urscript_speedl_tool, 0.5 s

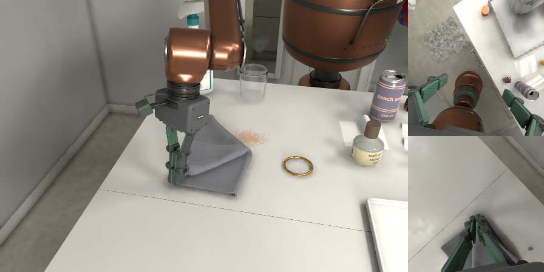R -68 538 618, -12 98 -13, -75 0 66, 3. L 749 299 1001, 0 100 0, -85 0 -52, 138. Camera 571, -1 58 81, 100 2 0

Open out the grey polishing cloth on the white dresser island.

speedl(in_tool([-0.036, 0.007, -0.073, 0.00, 0.03, 0.00]), a=5) # right
rq_move(255) # right
speedl(in_tool([0.000, 0.000, 0.000, 0.00, 0.00, 0.00]), a=5) # left
rq_move(0) # left
